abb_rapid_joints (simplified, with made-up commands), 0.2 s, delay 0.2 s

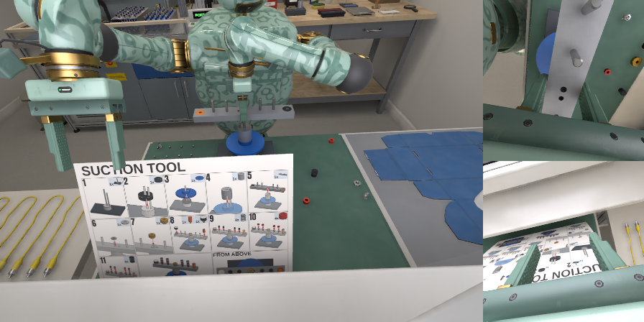R joints 133 26 -95 54 -121 103 -4, 723 -246 334, 50 -2 -87, -1 -100 2, 75. L joints 112 10 -72 113 -125 133 -33, 376 -7 191, 0 0 -100, 100 0 0, 46. Torso joints 194. Base. Camera 986 -5 577, -72 -2 -70, 2 100 -5
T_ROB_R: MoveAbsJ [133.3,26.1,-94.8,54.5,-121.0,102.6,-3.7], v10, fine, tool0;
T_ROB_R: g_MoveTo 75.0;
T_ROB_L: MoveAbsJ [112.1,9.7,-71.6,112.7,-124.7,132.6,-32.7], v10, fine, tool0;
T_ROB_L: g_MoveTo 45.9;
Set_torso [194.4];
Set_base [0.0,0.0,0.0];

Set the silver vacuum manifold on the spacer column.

T_ROB_R: MoveAbsJ [133.3,26.2,-94.8,54.7,-121.0,102.5,-3.6], v10, fine, tool0;
T_ROB_L: MoveAbsJ [111.6,9.7,-71.9,113.0,-125.0,132.2,-32.4], v10, fine, tool0;
T_ROB_L: g_MoveTo 35.8;
